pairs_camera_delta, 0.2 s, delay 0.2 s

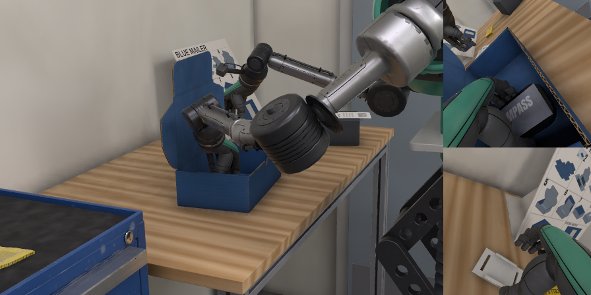R 33 -60 1768, 1 97 26, -50 -22 84, 72, tips 15 3 125, 21 90 126, 4 91 126, -13 91 122, -27 91 109. L 10 90 1424, -1 96 30, -34 28 -90, 71, tips 16 -3 125, 21 -89 125, 4 -89 125, -12 -88 121, -28 -87 110. Base. Camera 484, -3 -96 -26

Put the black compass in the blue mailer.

R: position x=+0 y=+0 z=+0 rotation rx=+0.0 ry=+0.0 rz=+0.1 grip=+1 thumb thumb_x=+0 thumb_y=+0 thumb_z=+0 index index_x=+0 index_y=+0 index_z=+0 middle middle_x=+0 middle_y=+0 middle_z=+0 ring ring_x=+0 ring_y=+0 ring_z=+0 little little_x=+0 little_y=+1 little_z=+0 | L: position x=+0 y=-1 z=+0 grip=+5 thumb thumb_x=+0 thumb_y=+3 thumb_z=+0 index index_x=+0 index_y=-3 index_z=+0 middle middle_x=+0 middle_y=-3 middle_z=+0 ring ring_x=+0 ring_y=-3 ring_z=+0 little little_x=+0 little_y=-3 little_z=+0 | base forward=+0 left=+0 turn_left=+0.0
